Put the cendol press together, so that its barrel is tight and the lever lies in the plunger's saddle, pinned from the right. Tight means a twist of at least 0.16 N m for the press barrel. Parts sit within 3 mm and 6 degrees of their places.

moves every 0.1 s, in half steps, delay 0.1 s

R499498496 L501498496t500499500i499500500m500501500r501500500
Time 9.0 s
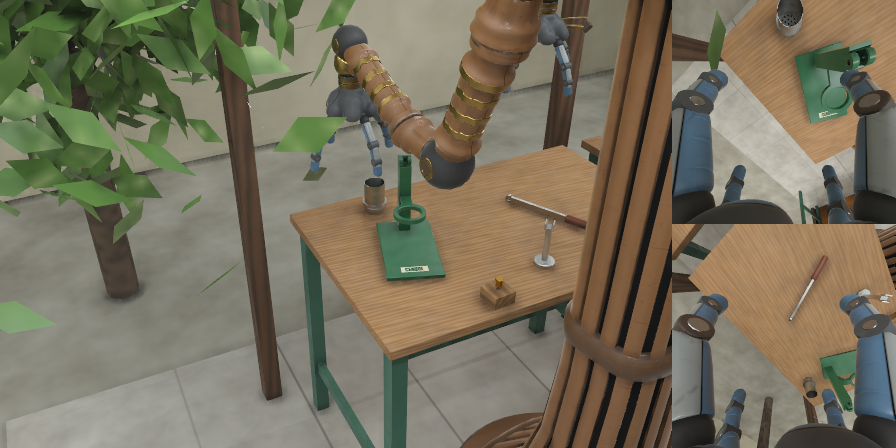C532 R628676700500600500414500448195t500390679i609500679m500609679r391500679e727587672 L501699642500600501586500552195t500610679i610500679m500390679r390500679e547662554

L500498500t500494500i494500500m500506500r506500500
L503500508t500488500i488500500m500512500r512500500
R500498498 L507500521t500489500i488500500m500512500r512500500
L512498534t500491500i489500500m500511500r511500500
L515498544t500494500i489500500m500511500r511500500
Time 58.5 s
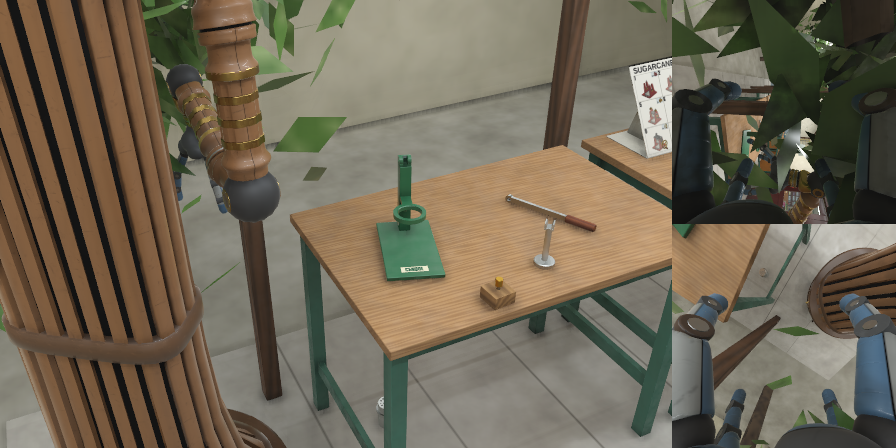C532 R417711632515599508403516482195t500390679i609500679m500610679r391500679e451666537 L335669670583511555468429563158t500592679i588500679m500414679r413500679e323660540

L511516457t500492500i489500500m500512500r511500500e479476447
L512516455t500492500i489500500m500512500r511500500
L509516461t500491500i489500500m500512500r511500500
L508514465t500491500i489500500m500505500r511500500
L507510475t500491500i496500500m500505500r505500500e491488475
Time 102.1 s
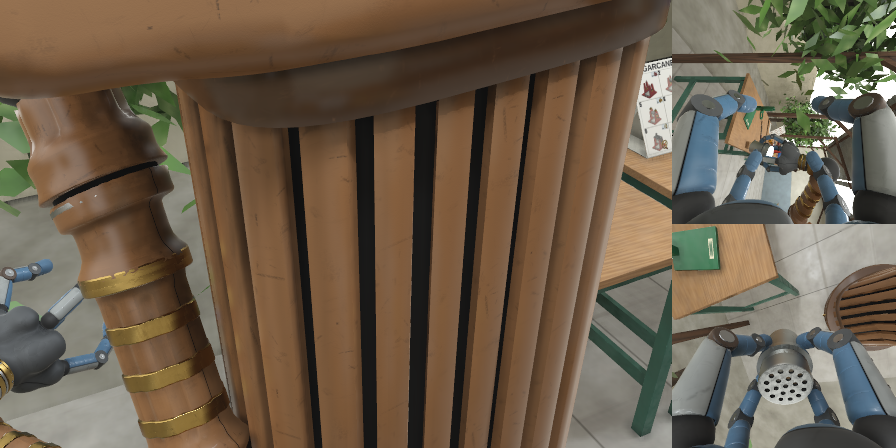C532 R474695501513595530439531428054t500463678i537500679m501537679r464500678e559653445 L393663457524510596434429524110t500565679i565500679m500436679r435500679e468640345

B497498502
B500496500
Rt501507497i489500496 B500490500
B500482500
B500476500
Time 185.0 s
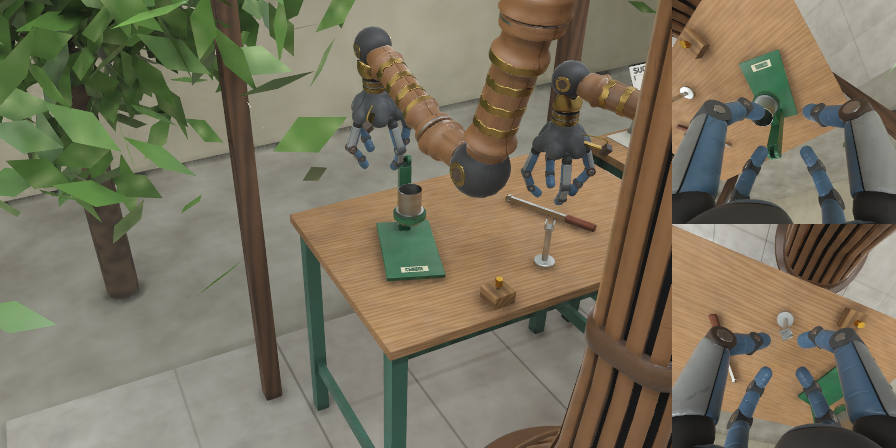C532 R623716616500600500400500505060t500460679i540500679m500540679r460500679e700651546 L517692626508599512413513453080t500550679i550499679m500450679r450500679e557652529

R501518496500516500500 L435488486508530497500
R501518496502516500500 L435490486508530497500
R501518496502516500500 L437492486508532497500
R502518496500516500500 L435490486508532497500
R500518498500516500500 L435490486508530497500
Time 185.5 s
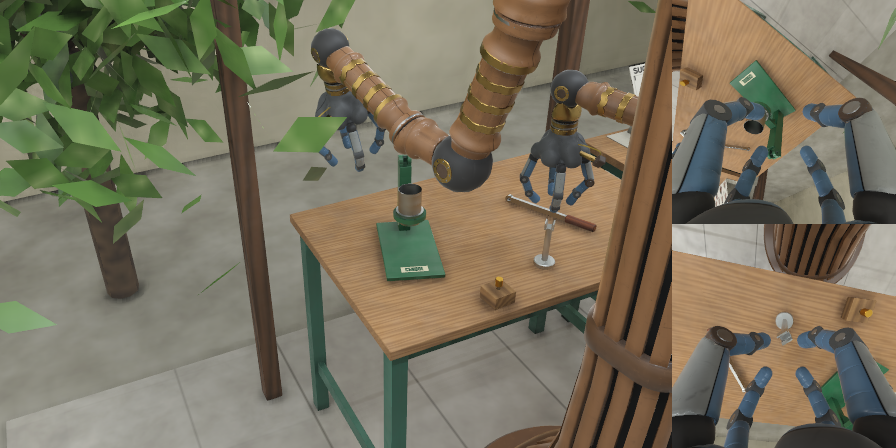C532 R623721616500600501402500522060t500460679i540500679m500540679r460500679e699651545 L499689623516597516403519483080t500550679i550499679m500450679r450500679e549650532

R500522498500514500500 L437490488508530497500
R502524498500514500500 L439490486508530497500
R502522500500512500500 L443490487508526499500
R502520500500510500500 L451492490506522499500
R502512498 L467494494504516499500
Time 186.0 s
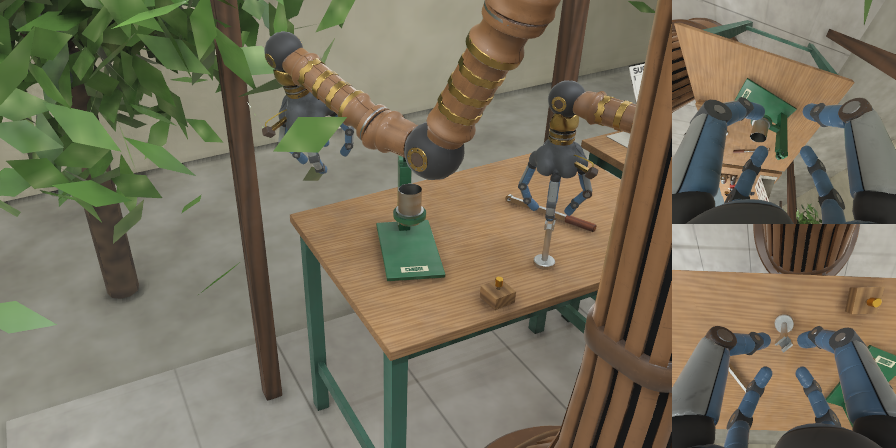C532 R622727616501600500406500535060t500460679i540500679m500540679r460500679e698651544 L481687620524595518403522513080t500550679i550499679m500450679r450500679e537645536

R502506498502504502500 L483494494502510500500
L497496496
R504500499500500500500
R504500499
L502498500
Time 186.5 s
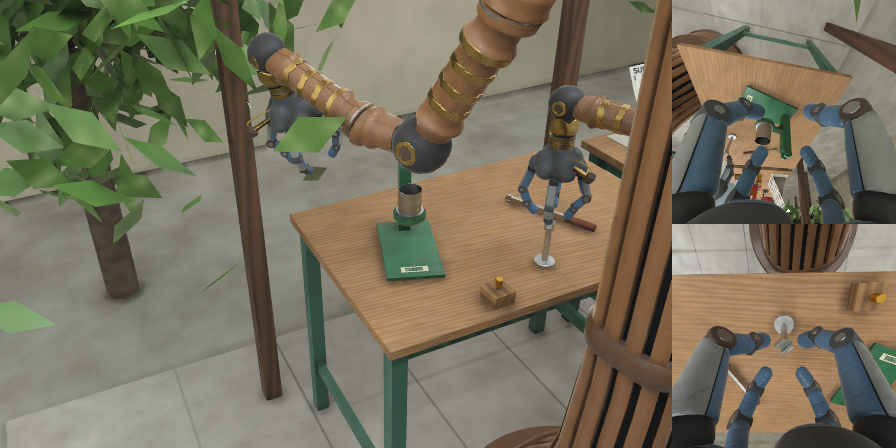C532 R622729616500600501408500538060t500460679i540500679m500540679r460500679e698651544 L476686619527595518405523522080t500550679i550499679m500450679r450500679e533643537

hold
hold
hold
L504498501
hold
hold
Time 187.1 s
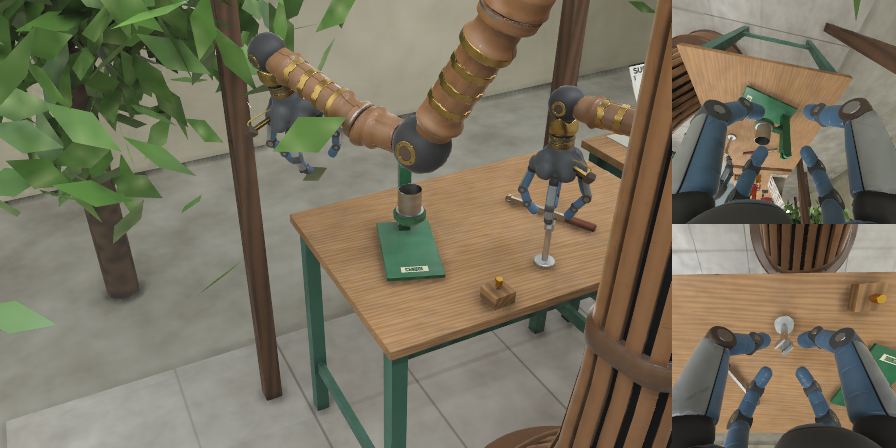C532 R623730616500600500408500538060t500460679i540500679m500540679r460500679e698651544 L476686619527595518405523522080t500550679i550499679m500450679r450500679e533643537

hold
R502502498t500505500i495500500m500495500r505500500
R502506498
R502512498t500505500i495500500r505500500
R500518498t500504500i495500500m500495500r505500500
R500522498t500502499i496500499m500497499r503500499
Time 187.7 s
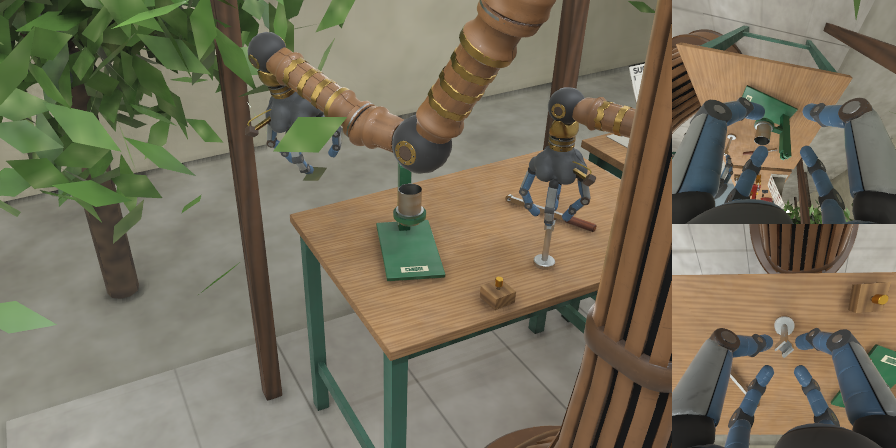C532 R623731616500600500408500538051t500465679i535500679m500536679r464500679e698651544 L476686619527595518405523522080t500550679i550499679m500450679r450500679e533643537

R502526498t500506498i492500497m500492497r508500497
R502524498500500502500t500501500i499500500m500499500r501500500
R502518496t500502499i496500499m500497499r504500499
R502512496t500498502i503500502m500502502r498500502
R502508498t500499501i502500501
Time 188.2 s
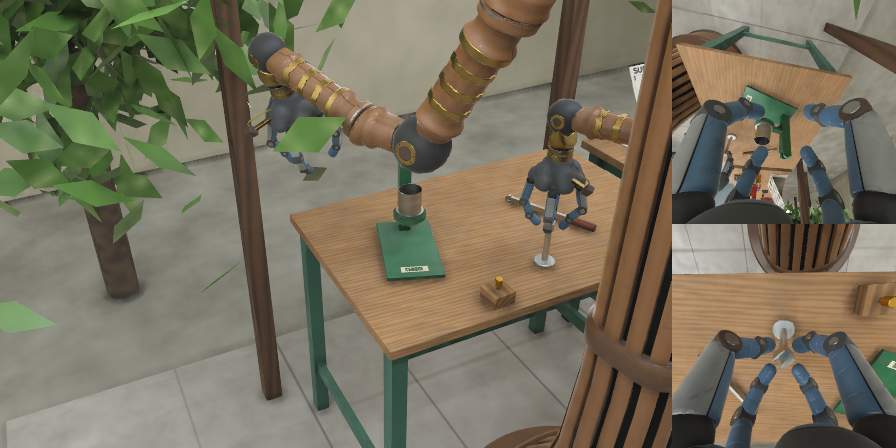C532 R623738615500600500408500538042t500469678i530500678m500531678r470500678e698651544 L476686619527595518405523522080t500550679i550499679m500450679r450500679e533643537

hold
hold
hold
R502500500t500505500i495500500m500495500r505500500
hold
Rt500505500i495500500m500495500r506500500
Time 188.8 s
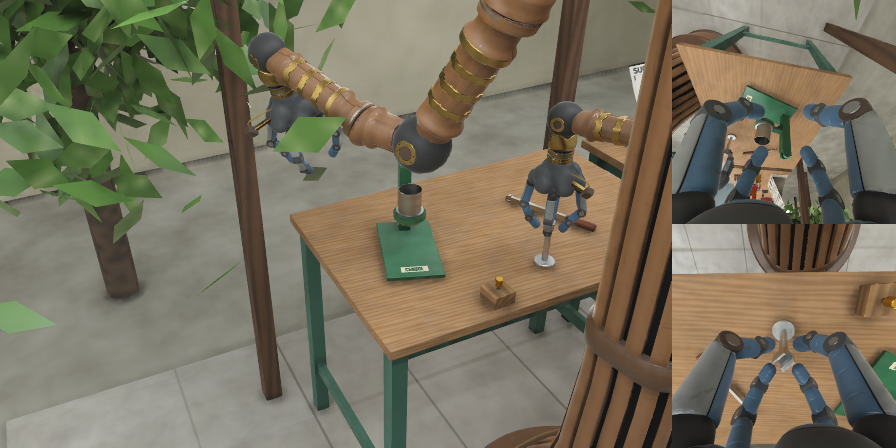C532 R623739615500600500408500538040t500471679i530500679m500530679r470500679e698651544 L476686619527595518405523522080t500550679i550499679m500450679r450500679e533643537

R502498500t500505500i495500500m500494500r506500500
Rt500505500i495500500m500494500r506500500
Rt500505500i495500500m500494500r506500500
Rt500505500i495500500m500494500r506500500
Rt500505500i495500500m500494500r506500500
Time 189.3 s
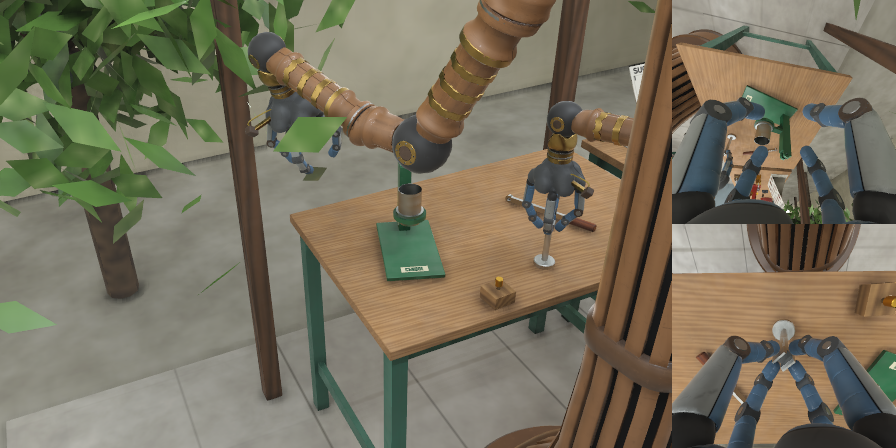C532 R623739615500600500408500538024t500478679i523500679m500522679r479500679e697651544 L476686619527595518405523522080t500550679i550499679m500450679r450500679e533643537

Rt500506500i494500500m500494500r504500500
Rt500502499i498500499m500497498r504500498
Rt500505497i493500496m500493496r508500495
Rt500508495i489500494m500488493r513500493
Rt500506496i492500495m500491495r509500495
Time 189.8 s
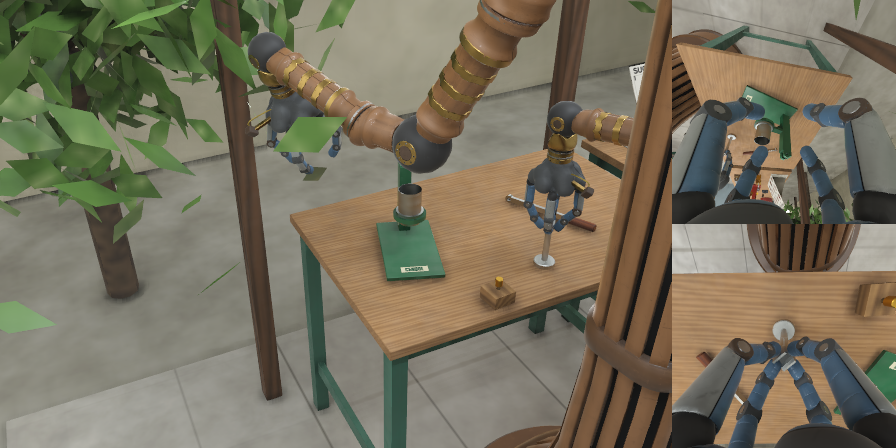C532 R623739615500600500408500538019t500481679i520500679m500519680r481500680e697651544 L476686619527595518405523522080t500550679i550499679m500450679r450500679e533643537

Rt500505497
Ri493500496
R502496500m500492496
R502492500
R502490498
R502490498
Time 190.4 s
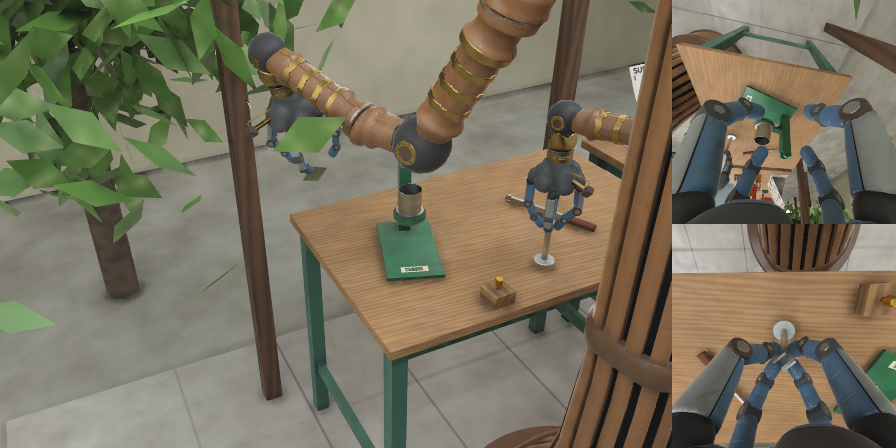C532 R623738616500600500408500538019t500481679i520500679m500519679r481500679e697651544 L476686619527595518405523522080t500550679i550499679m500450679r450500679e533643537

R502490500
R502492500
Rt500506497i492500496m500491495r509499495
Rt500507497i491500496m499490495r510499495
Rt500508496i490500495m499489494r511499494
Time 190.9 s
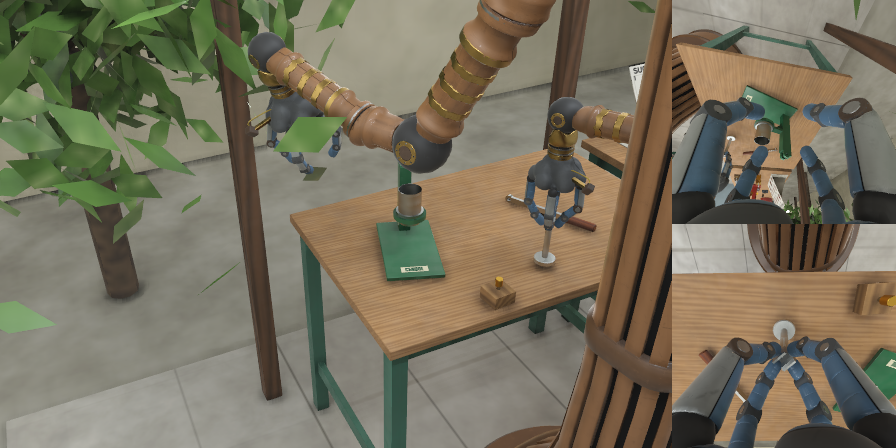C532 R623737616500600500408499538019t500481679i520500679m500519679r481500679e698651544 L476686619527595518405523522080t500550679i550499679m500450679r450500679e533643537

hold
hold
hold
hold
Re508502515
Re515502524
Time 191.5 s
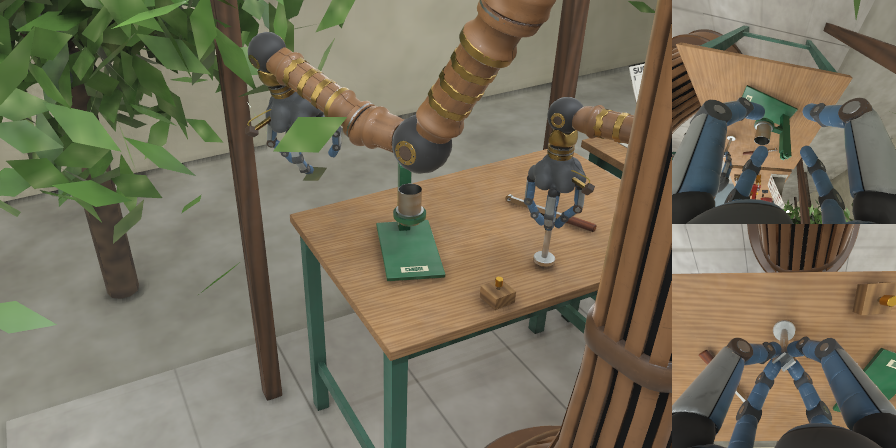C532 R623737616500600500408500538018t500481679i520500679m500519679r482500679e698651544 L476686619527595518405523522080t500550679i550499679m500450679r450500679e533643537

Re515500524
R502498498e513500522
R502498498e513500522
Re513500522
Re511500524
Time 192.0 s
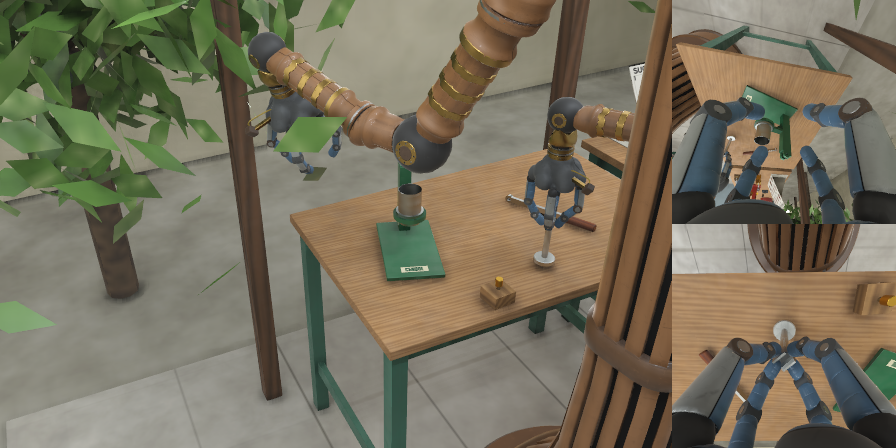C532 R622737615500600500408500538018t500481679i520500679m500519679r482500679e703651550 L476686619527595518405523522080t500550679i550499679m500450679r450500679e533643537

Re511500524
Re511500524
Re513500524
Re513498524
Re511498526
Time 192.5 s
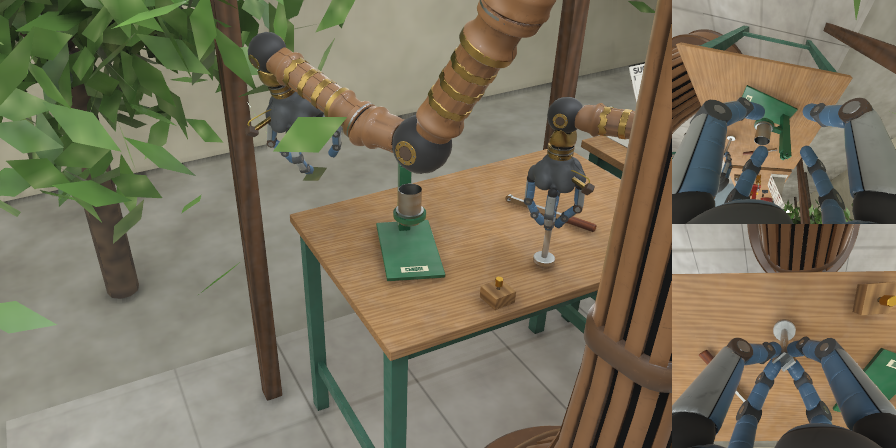C532 R623737615500600500408500538018t500481679i520500679m500519679r482500679e707651556 L476686619527595518405523522080t500550679i550499679m500450679r450500679e533643537

Re511498526
Re511498526
Re511498526
Re511498528
Re511496528
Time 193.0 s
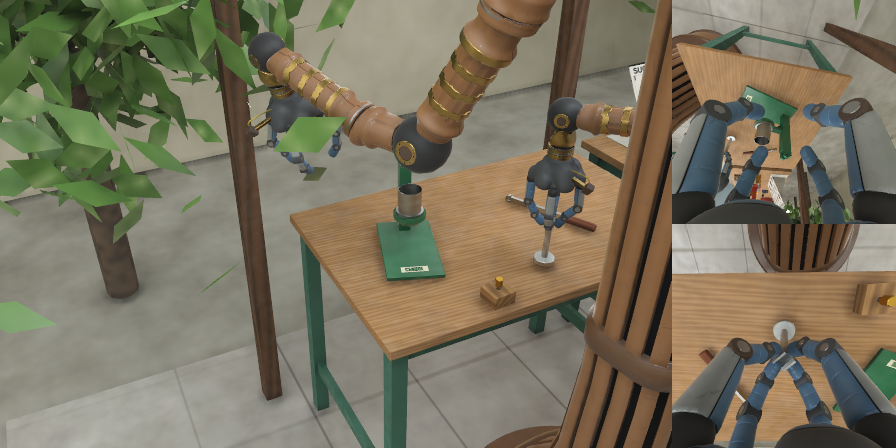C532 R622737615500600500408500538018t500481679i520500679m500519679r482500679e711650563 L476686619527595518405523522080t500550679i550499679m500450679r450500679e533643537

Re511496528
Re510496530
Re508496529
Re508494529
Re510494532
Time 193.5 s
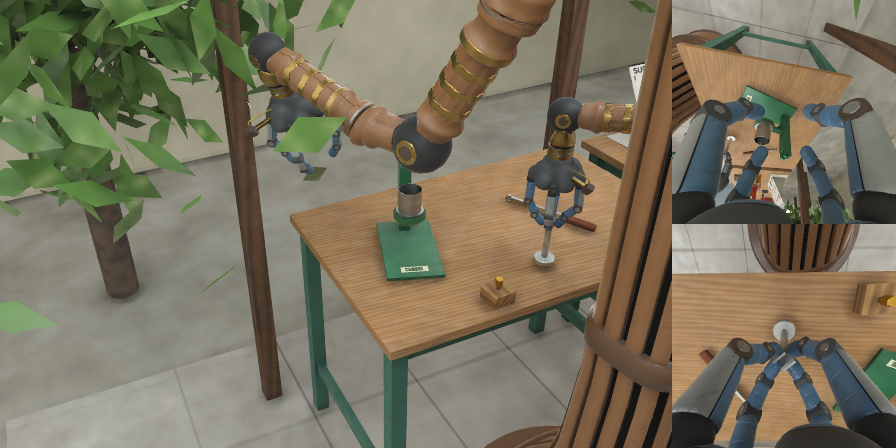C532 R622737615500600500408500538018t500481679i520500679m500519679r482500679e715648570 L476686619527595518405523522080t500550679i550499679m500450679r450500679e533643537

Re510494534
Re508494533
Re508494533
Re508492535
Re508492535
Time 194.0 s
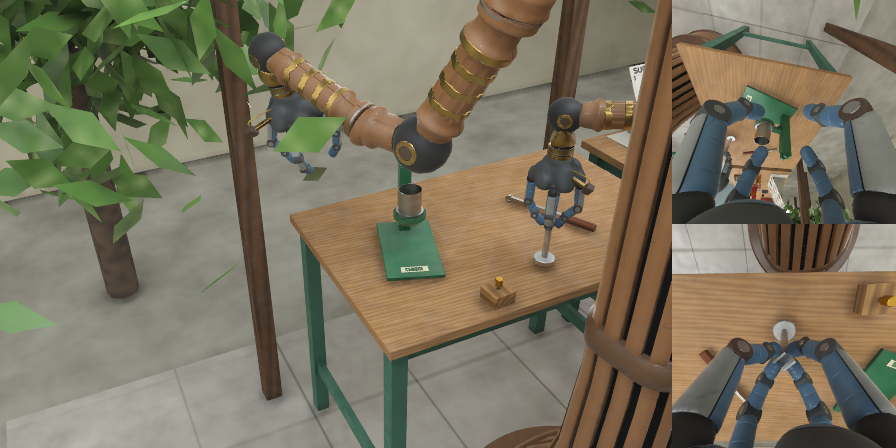C532 R623737615500600500408500538018t500481679i520500679m500519679r482500679e719646579 L476686619527595518405523522080t500550679i550499679m500450679r450500679e533643537

Ri490499495m500490494r510500495e505490537
R502496498e504492533
R498490500
R494480499500498500500
R492466501500496500500
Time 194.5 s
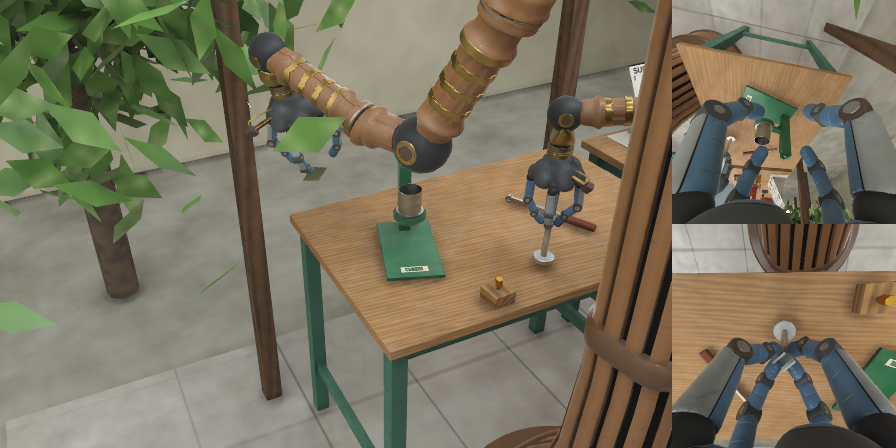C532 R622735616500600500408500538018t500481679i520500679m500519678r482500679e721644587 L476686619527595518405523522080t500550679i550499679m500450679r450500679e533643537

R488456500500494500500
R484448500500492500500e487502510
R482442500500492500500 L502498498
R484440502500494500500
R484440502500494500500
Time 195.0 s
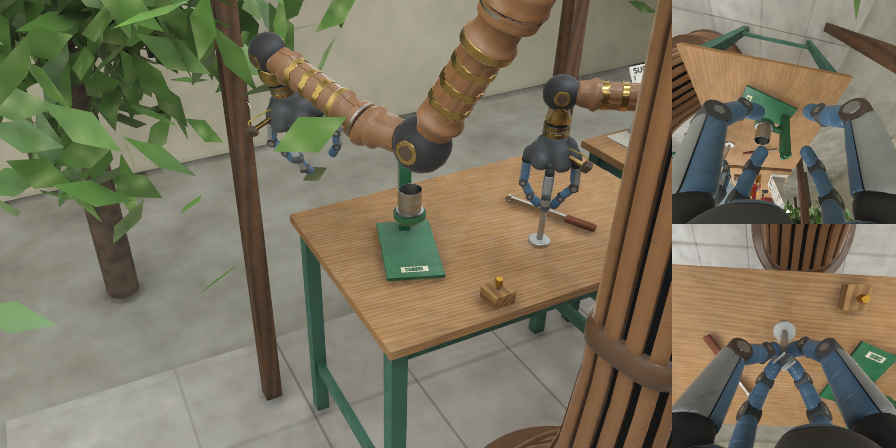C532 R618722616499600500405499532018t500481679i520500679m500519678r482500679e719644589 L476686619527595518405523522080t500550679i550499679m500450679r450500679e533643537

R484442502500492500500e477508507
R480444501500492500500t500509495m500490495
R473448503500492500500
R467454504500492498500
R459460507500494498500
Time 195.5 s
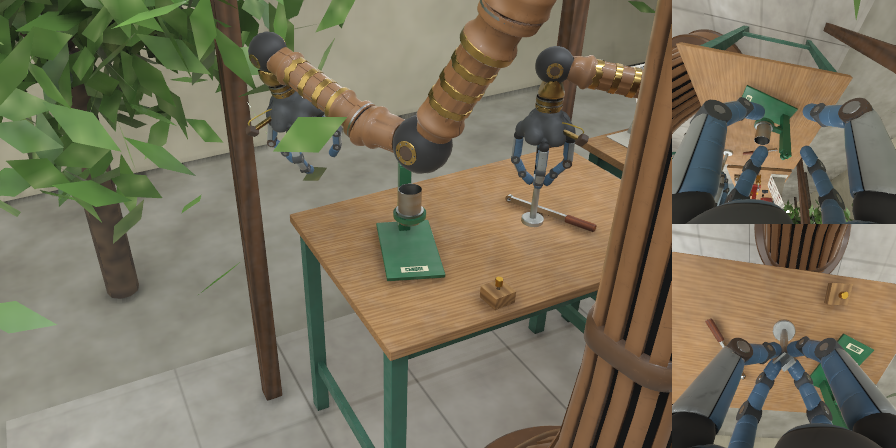C532 R612706618499600500403499525018t500481679i520500679m500519679r482500679e713647590 L476686619527595518405523522080t500550679i550499679m500450679r450500679e533643537

R453466508500494500500e432520495
R450468510500492500500
R450470512502492500500
R450470512502492500500e422516482
R450470510502492500500
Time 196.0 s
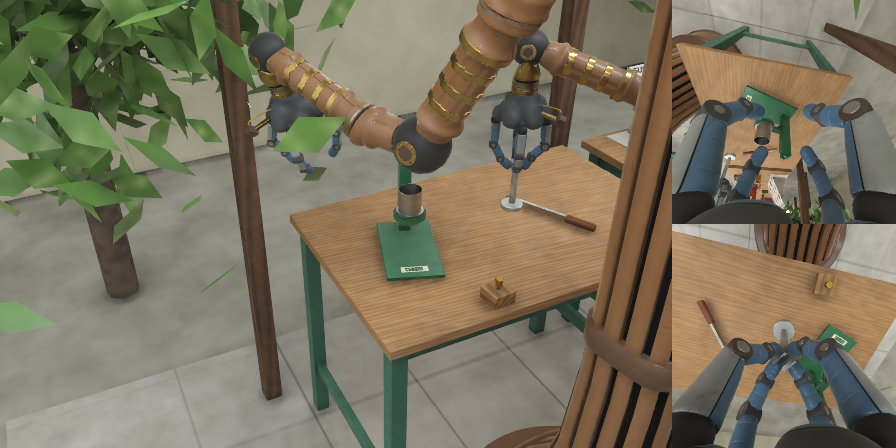C532 R598697621500600499402500518018t500481679i520500679m500519679r482500679e695652587 L476686619527595518405523522080t500550679i550499679m500450679r450500679e533643537

R449470508502492500500
R457474507502494500500
R475484503e446504467
R492492501504498501500
R500496502
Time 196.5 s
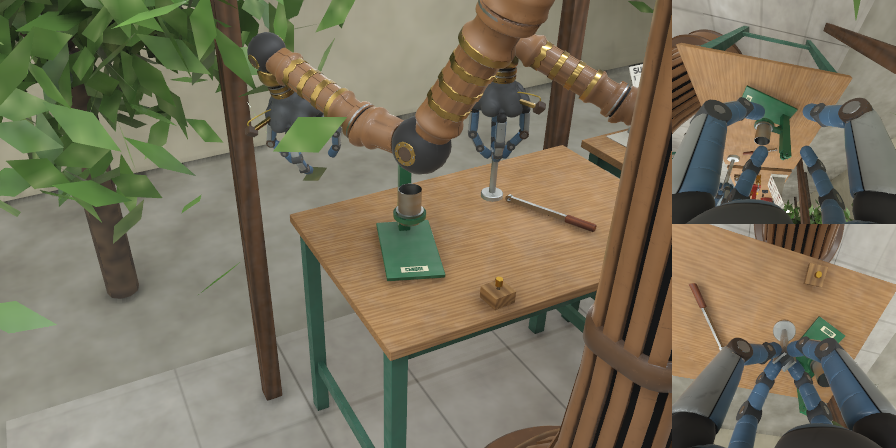C532 R586691623500600499401500512018t500481679i520500679m500519679r482500679e674655577 L476686619527595518405523522080t500550679i550499679m500450679r450500679e533643537

R502496502i490501495m499490495r510498495e489500493
R500496500
R496496498e483500490
R485490506503500504500
R474482517505500509500
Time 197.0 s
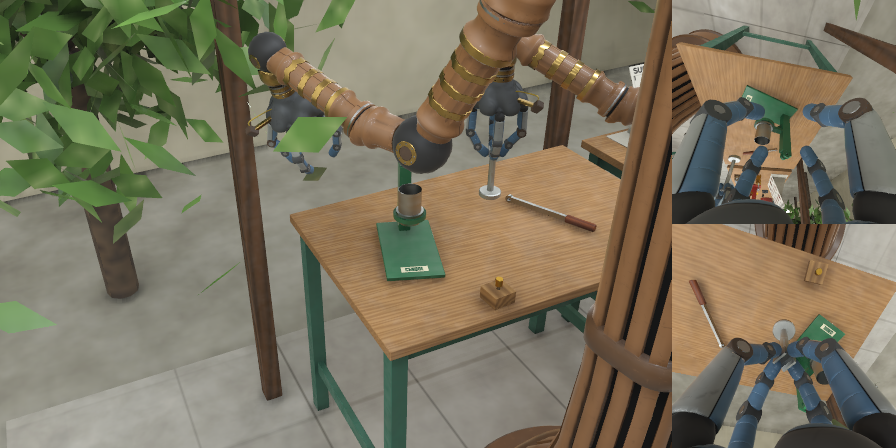C532 R585690624500600500401500512018t500481679i520500678m500519679r482500679e672655576 L476686619527595518405523522080t500550679i550499679m500450679r450500679e533643537

R478482517505500507500e399490390
R489488509e395478388
R502498498e403468393
R516504488501500494500e406460397
R523508479497498490500e414456413
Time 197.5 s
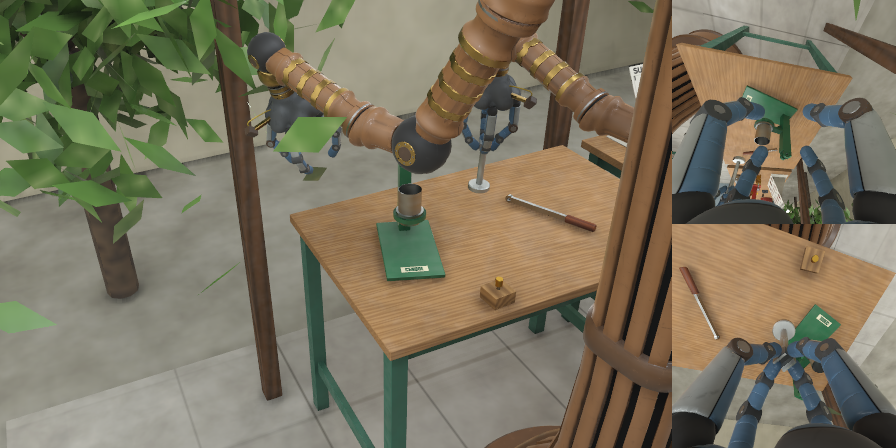C532 R581688627495600502401495511018t500482679i520500678m500519679r482500679e648651551 L476686619527595518405523522080t500550679i550499679m500450679r450500679e533643537

R514504484e444468451
R503498494501498496500
R500494500i490499495m500489495r510500495
R500494502e484494500
R498494502
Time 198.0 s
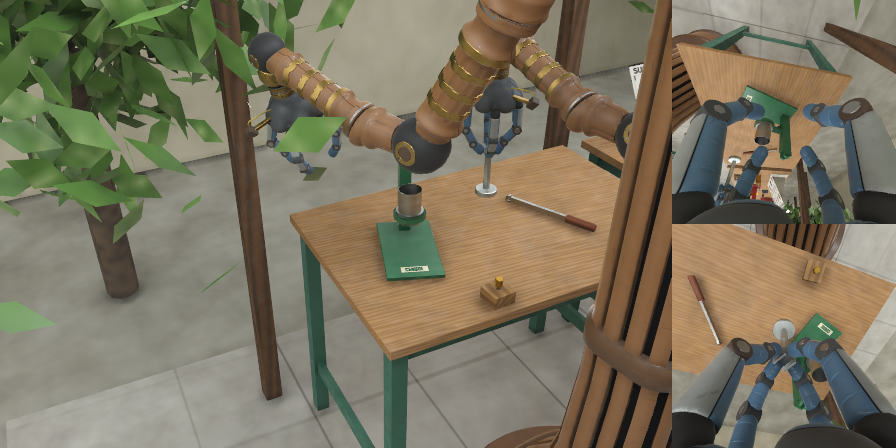C532 R582689624500600500400500510018t500482678i520500678m500519679r482500679e637644539 L476686619527595518405523522080t500550679i550499679m500450679r450500679e533643537

R496494499
R486488500500498500500e466484496
R467478506500494500500e431464489
R452474510502492500500e411450487
R448476512502494500500e409442486
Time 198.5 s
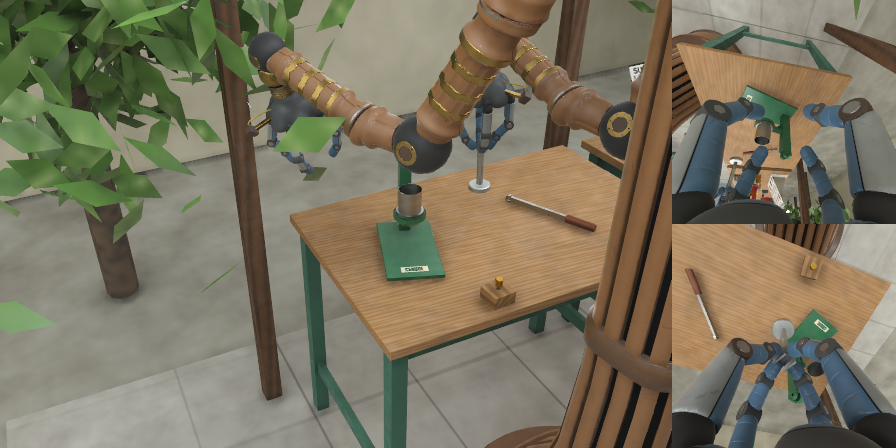C532 R576685625500600500400500507018t500482678i520500678m500519679r482500679e628640537 L476686619527595518405523522080t500550679i550499679m500450679r450500679e533643537

R446480509502494500500e422448496
R444488511502494500500
R444496511502494500500
R444498511502494502500
R444500511502494502500
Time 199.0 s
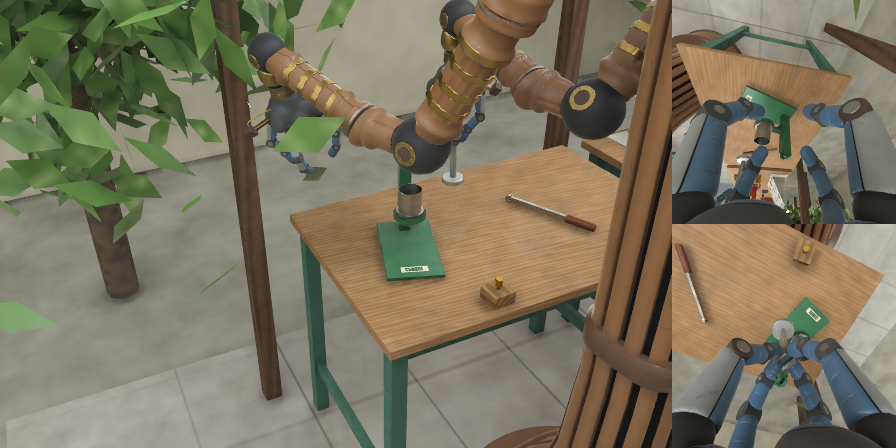C532 R560682629501600500400501501018t500482678i520500678m500519679r482500679e609629538 L476686619527595518405523522080t500550679i550499679m500450679r450500679e533643537

R442502509500494502500e461474523
R442504509500496502500
R442506509502496502500
R448508510502496502500
R459512509
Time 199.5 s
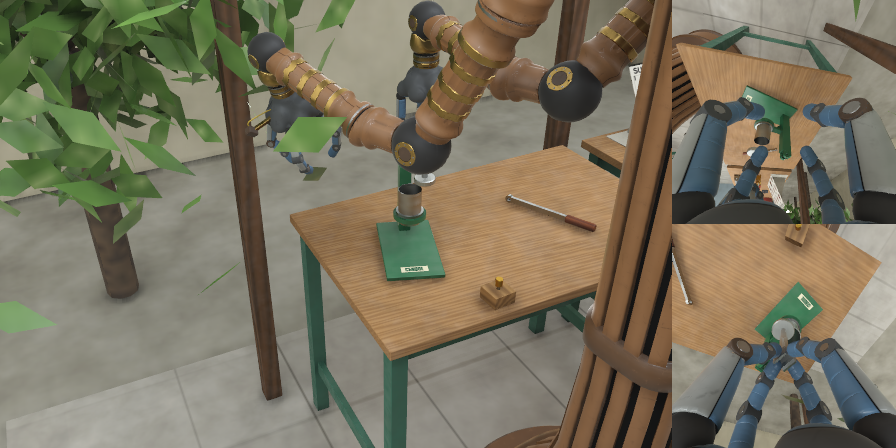C532 R543684632501600500400501496018t500482678i520500678m500519679r482500679e600623544 L476686619527595518405523522080t500550679i550499679m500450679r450500679e533643537

R471512506
R484510502m499488494
R494506501
hold
hold
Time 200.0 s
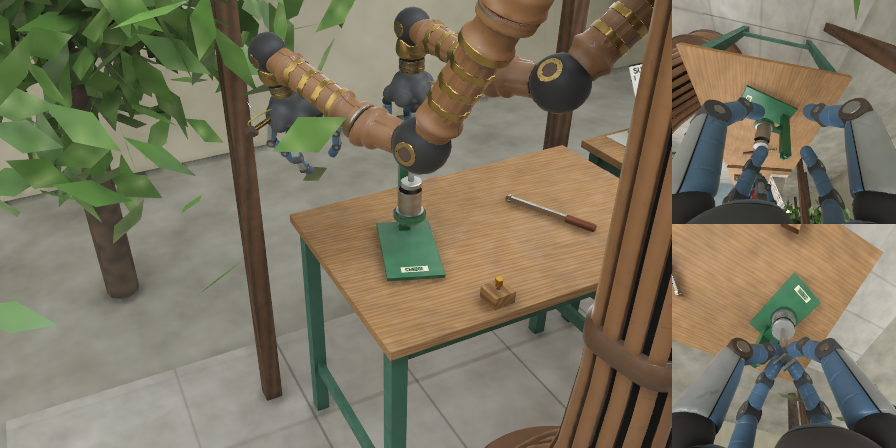C532 R536687634500600500400500495018t500482678i519500678m500519679r482500679e597620548 L476686619527595518405523522080t500550679i550499679m500450679r450500679e533643537

hold
hold
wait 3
R506496499
hold
R504498499
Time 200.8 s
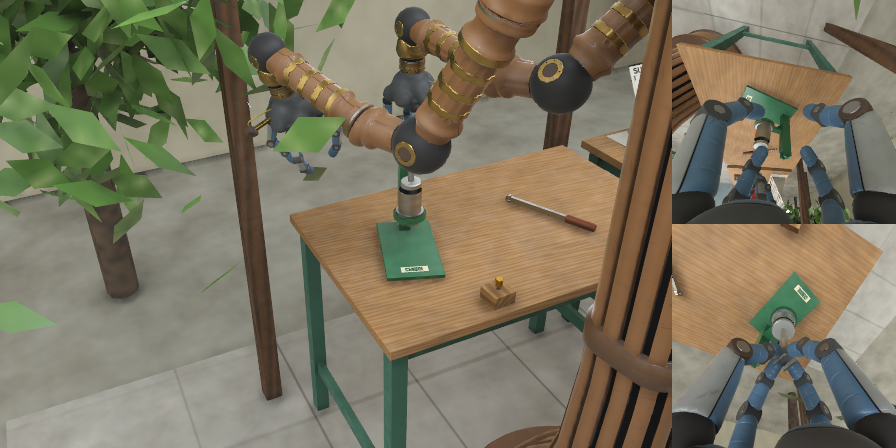C532 R537687634500600500400500495018t500482678i519500678m500519679r482500679e597621548 L476686619527595518405523522080t500550679i550499679m500450679r450500679e533643537

hold
R502500500500498500500
R500500500t500508496i491500496r510501496
R500502500500498500500
R500504500500496500500
